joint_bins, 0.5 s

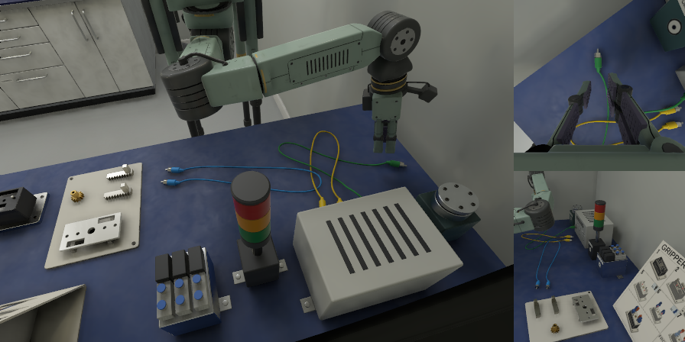R joints 17 102 -79 105 -84 85 33, 643 338 937, 14 22 -97, 83 -55 0, 26. Torso joints 619. Base. Camera 1018 -46 1394, -62 12 -77, 24 97 -4

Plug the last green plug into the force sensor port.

126 127 126 127 128 127 122 56 128 128 128 128
